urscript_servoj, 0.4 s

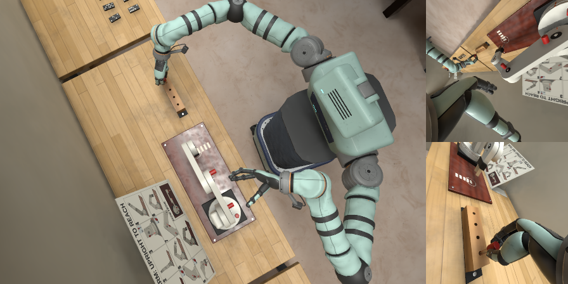R joints 69 74 -40 71 129 -81 -18, 629 -376 889, 0 0 -100, 66 75 0, 9, tips 13 29 104, 17 52 105, 3 49 105. L joints 109 79 -48 134 86 -83 -25, 518 134 1176, 99 15 0, -13 84 53, 81, tips 13 11 103, 18 -89 104, 3 -90 105. Torso joints 141. Base. Camera 591 94 2055, -5 -14 -99, -94 34 0
servoj([1.2033, 1.2986, -0.7054, 1.2456, 2.2575, -1.4117, -0.3096]) # right
rq_move(226) # right
set_thumb([0.013, 0.029, 0.104]) # right
set_index([0.017, 0.052, 0.105]) # right
set_middle([0.003, 0.049, 0.105]) # right
servoj([1.8974, 1.3812, -0.8433, 2.3360, 1.5054, -1.4429, -0.4316]) # left
rq_move(0) # left
set_thumb([0.013, 0.011, 0.103]) # left
set_index([0.018, -0.089, 0.104]) # left
set_middle([0.003, -0.090, 0.105]) # left
set_torso([0.141])
set_base([0.000, 0.000, 0.0000])

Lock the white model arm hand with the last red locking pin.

servoj([1.2344, 1.3090, -0.7044, 1.2426, 2.2764, -1.4493, -0.2835]) # right
rq_move(255) # right
set_thumb([0.013, 0.037, 0.102]) # right
set_index([0.017, 0.045, 0.103]) # right
set_middle([0.004, 0.048, 0.104]) # right
set_base([0.000, 0.000, -0.0003])
